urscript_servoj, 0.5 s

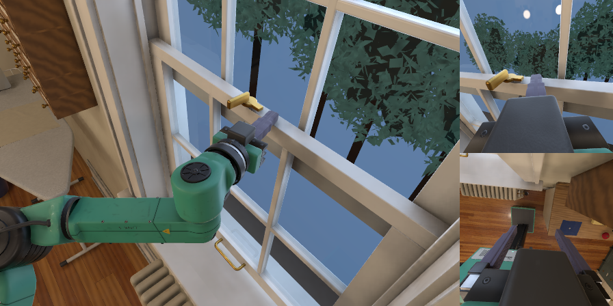R joints -17 146 58 82 145 -114 43, 385 -199 1393, 0 0 -100, 0 -100 0, 80. L joints 138 41 -121 91 42 -59 83, 665 250 1495, 95 30 -8, 30 -95 0, 0. Torso joints 857. Camera 307 -38 1832, 48 54 -69, 76 -64 3
servoj([-0.2943, 2.5553, 1.0151, 1.4316, 2.5294, -1.9860, 0.7524]) # right
rq_move(0) # right
servoj([2.4152, 0.7192, -2.1085, 1.5954, 0.7312, -1.0378, 1.4461]) # left
rq_move(255) # left
set_torso([0.857])

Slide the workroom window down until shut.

servoj([-0.3023, 2.5647, 1.0166, 1.4152, 2.5270, -1.9899, 0.7468]) # right
servoj([2.3719, 0.7613, -2.1532, 1.6836, 0.6679, -1.0485, 1.5334]) # left
rq_move(254) # left
set_torso([0.856])
